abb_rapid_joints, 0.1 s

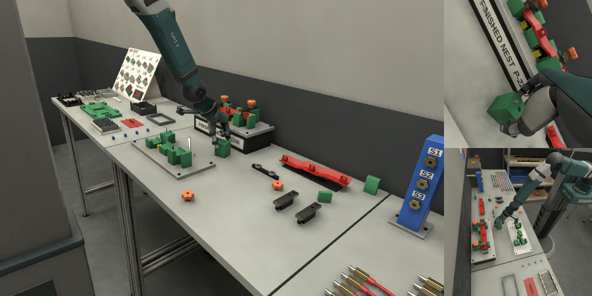R joints 88 72 80 -11 -23, 86 -652 37, -23 -9 -97, 35 -94 0, 36, tips 15 11 124, 15 82 125, 6 43 74. Torso joints 855. Base. Camera -662 -89 445, 73 -55 -42, -59 -81 3
MoveAbsJ [87.8,71.6,80.4,-11.4,-22.9], vmax, fine, tool0;
g_MoveTo 36.1;
Set_thumb [14.5,11.4,124.4];
Set_index [15.0,81.7,125.4];
Set_middle [6.4,43.4,74.0];
Set_torso [855.4];
Set_base [0.0,0.0,0.0];

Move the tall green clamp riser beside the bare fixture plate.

MoveAbsJ [87.7,71.6,80.4,-11.4,-22.9], vmax, fine, tool0;
g_MoveTo 28.5;
Set_thumb [15.5,17.4,124.4];
Set_index [15.0,76.7,125.4];
Set_middle [6.7,43.5,73.7];
